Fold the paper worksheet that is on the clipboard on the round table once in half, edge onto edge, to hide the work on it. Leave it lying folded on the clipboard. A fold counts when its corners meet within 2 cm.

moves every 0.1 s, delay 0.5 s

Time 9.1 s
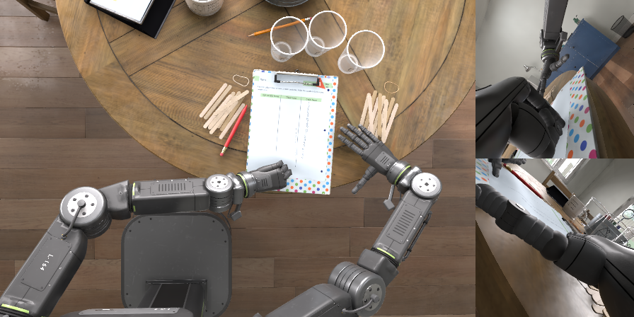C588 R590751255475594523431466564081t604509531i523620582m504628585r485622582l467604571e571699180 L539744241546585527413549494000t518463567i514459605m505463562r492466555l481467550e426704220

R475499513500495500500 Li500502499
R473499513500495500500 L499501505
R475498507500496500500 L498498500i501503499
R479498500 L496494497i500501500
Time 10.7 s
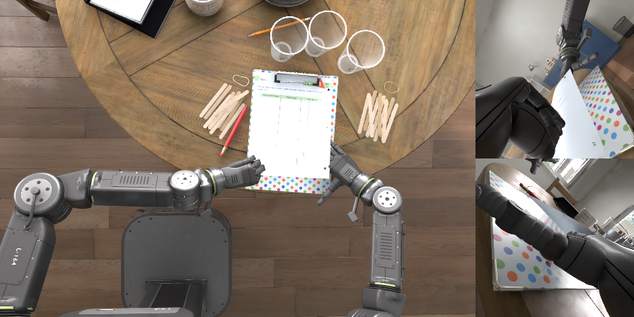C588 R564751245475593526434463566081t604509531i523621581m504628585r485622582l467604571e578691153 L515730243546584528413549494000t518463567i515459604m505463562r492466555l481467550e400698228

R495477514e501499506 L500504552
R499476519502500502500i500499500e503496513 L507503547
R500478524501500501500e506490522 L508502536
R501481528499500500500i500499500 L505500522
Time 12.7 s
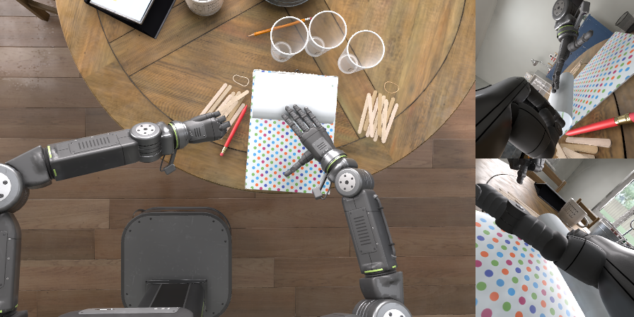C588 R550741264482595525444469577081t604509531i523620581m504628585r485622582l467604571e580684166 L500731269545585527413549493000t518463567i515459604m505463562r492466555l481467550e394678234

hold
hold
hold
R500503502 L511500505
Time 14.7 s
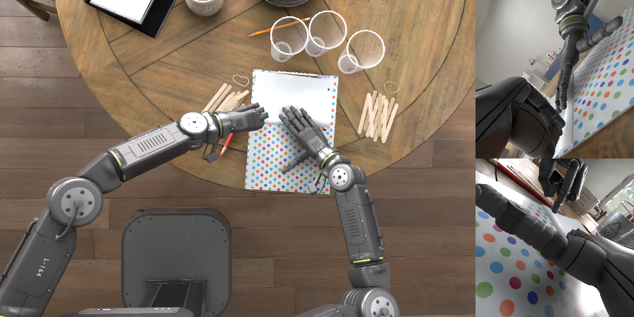C588 R551754264484597521443474578081t604509531i523620581m504629584r485622582l467604571e576693168 L524743276546585527413549494000t518463567i515459604m505463562r492466555l481467550e428684228

R513498474495509508500
R509507479495507507500
R505512485496505506500
R502513491497503504500
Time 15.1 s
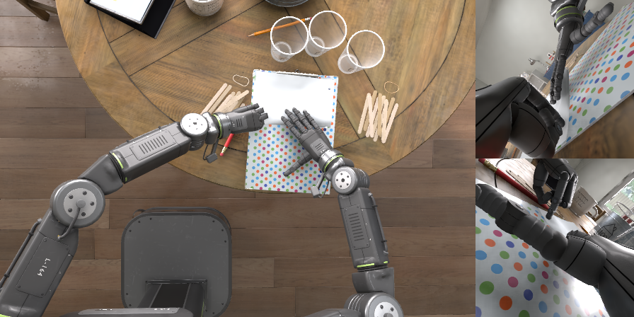C588 R553750261484597520446474580081t604509531i523621581m504629585r485622582l467604571e579688166 L524744276546585527413549494000t518463567i514459605m505463562r492466555l481467550e428685227

R501511496
R500507498
hold
Li500502499
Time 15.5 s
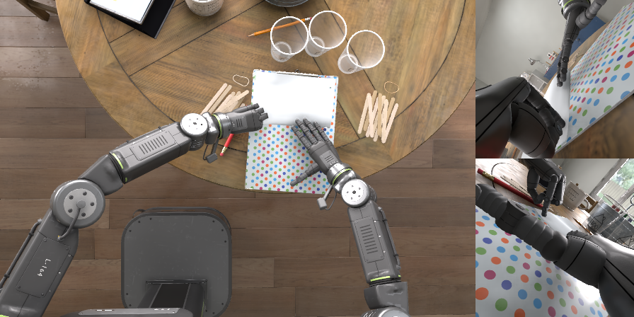C588 R556751254478596517455474585081t604509531i523620582m504629585r485622582l467604571e581681162 L524744276546585527413549494000t518463567i514460605m505463562r492466555l481467550e428686227

hold
Li500501500
Li500501500
hold
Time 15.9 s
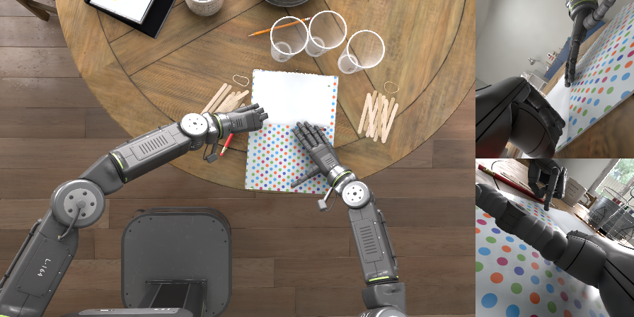C588 R557754253476596516456474586081t604509531i523620582m504629585r486623581l467604571e580683162 L524744276546585527413549494000t518463567i514460605m505463562r492466555l481467550e428686227

R501497498 L498497498
R503490497 L496490498
R512481495501499499500 L488481495
R523470493504496496500e504482490 L478469492
R535463489506493494500e501495480 L467461487i500499500
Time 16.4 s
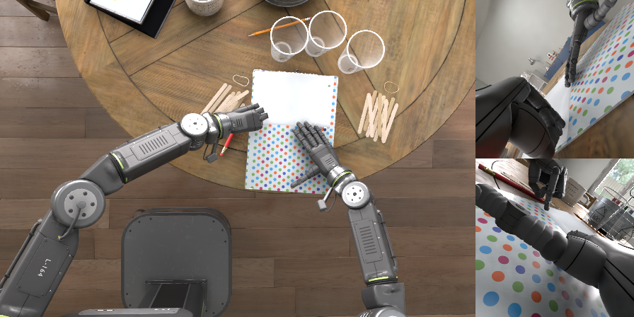C588 R557754253476596517456474586081t604509531i523620582m504629584r486623580l467604571e580684162 L524744276546585527413549494000t518463567i514460605m505463562r492466555l481467550e428686227

R547459485508490492500e498508474 L458456483
R555459481508490492500e497511475 L452456481
R559462479506490495500 L449459479i500501500
R555468479504491498500 L451465480
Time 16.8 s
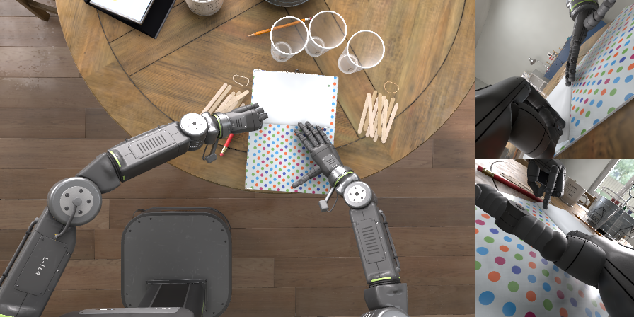C588 R559751253476596517456474586081t604509531i523620582m504629585r485622582l467604571e581679161 L522741275545585527413549493000t518463567i515461604m505463562r492466555l481467550e422682230

R546475482502493500500 L457473482i500501500e450483498
R534482486501495500500 L467482486i500499500
R520489492 L479490491
hold
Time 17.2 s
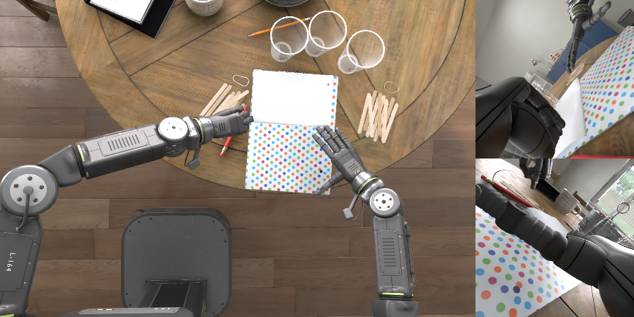C588 R573739249481596523446470579081t604509531i523620582m504629585r485622582l467604571e580682153 L510728271545585528413549493000t518463567i515460604m505463562r492466555l481467550e402674235

Li500499501
L498499499i500499500
hold
Li499498501
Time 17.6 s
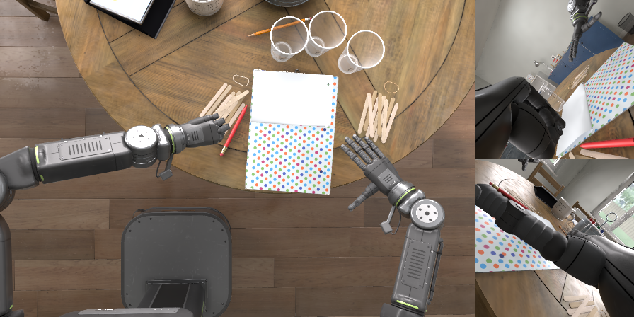C588 R588731244480595524440469573081t604509531i523620582m504629585r485622582l467604571e580681154 L497719266546585528413549493000t518463567i515461604m505463562r492466555l481467550e388670234

hold
hold
hold
hold
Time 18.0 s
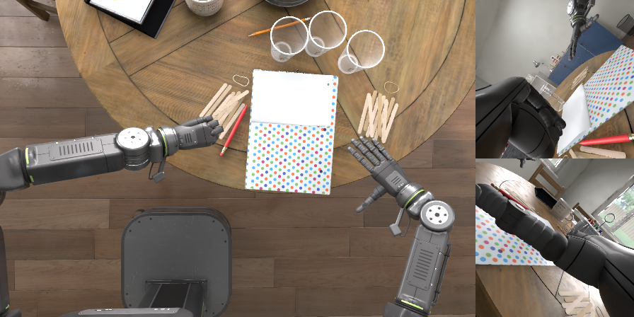C588 R589731243480595524439469573081t604509531i523620582m504629585r485622582l467604571e581681154 L496719265545585527413549494000t518463568i515462604m505463562r492466555l481467550e387669234

hold
hold
hold
hold
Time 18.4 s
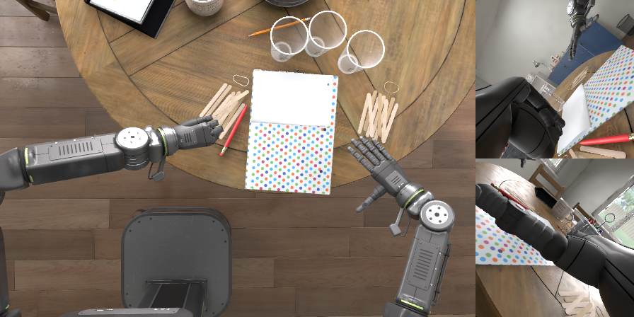C588 R589731243480595524439469573081t604509531i523620582m504629585r485622582l467604571e581681154 L496719265545585527413549493000t518463568i514459605m505463562r492466555l481467550e387669234

hold
hold
hold
hold
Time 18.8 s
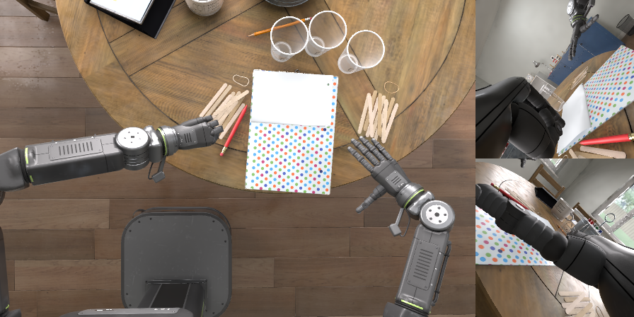C588 R589731244480595524439469573081t604509531i523620582m504629585r485622582l467604571e581681154 L496719265545585527413549493000t518463568i514459605m505463562r492466555l481467550e387669234

done
